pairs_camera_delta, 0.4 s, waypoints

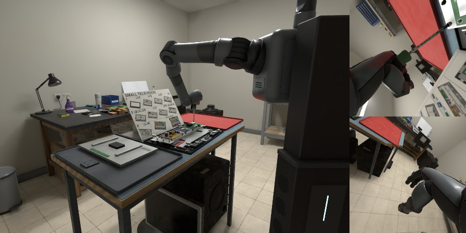R 985 -80 1151, 1 98 22, -53 -18 83, 63, tips 16 7 123, 27 86 125, 6 86 125, -16 86 121. L 97 -104 1349, -58 -3 81, -81 -3 -58, 0, tips 23 -35 95, 24 -40 69, 6 -38 65, -13 -37 59. Base. Camera 370, -1 -98 -22

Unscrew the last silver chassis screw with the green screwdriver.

R: position x=+0 y=+0 z=+0 grip=-1 thumb thumb_x=+0 thumb_y=+1 thumb_z=+0 index index_x=+0 index_y=-1 index_z=+0 middle middle_x=+0 middle_y=+1 middle_z=+0 ring ring_x=+0 ring_y=+0 ring_z=+0 | L: position x=-24 y=+6 z=-22 rotation rx=-0.3 ry=-26.0 rz=-5.6 thumb thumb_x=+0 thumb_y=-1 thumb_z=-1 index index_x=+0 index_y=-1 index_z=-3 middle middle_x=+0 middle_y=-2 middle_z=-5 ring ring_x=+0 ring_y=-1 ring_z=-1 | base forward=+0 left=+0 turn_left=+0.0
